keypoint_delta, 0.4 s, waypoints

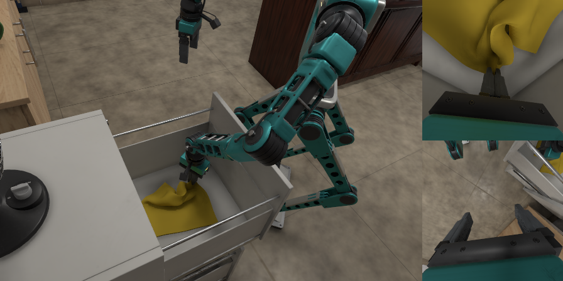R -13 576 921, 0 100 0, -28 0 -96, 94. L 35 919 622, 0 100 0, -83 0 55, 5. Camera 1326, 8 74 66, 99 -11 0

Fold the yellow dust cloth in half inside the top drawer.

L517472476506499501495499501
